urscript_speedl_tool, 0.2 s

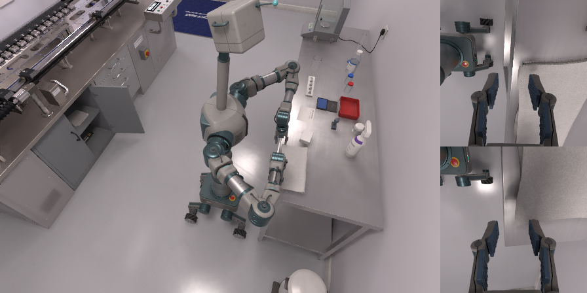R 311 1263 665, 12 99 -4, 96 -13 -24, 44. L 383 1264 949, 14 99 -3, 96 -14 -25, 44. Base. Camera 2213, 0 81 58, 100 0 0

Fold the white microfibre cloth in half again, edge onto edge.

speedl(in_tool([0.035, 0.061, -0.069, 0.21, 0.03, -0.48]), a=5) # right
rq_move(138) # right
speedl(in_tool([-0.018, 0.001, -0.061, 0.14, -0.03, 0.43]), a=5) # left
rq_move(139) # left
set_base([0.000, 0.000, 0.00])
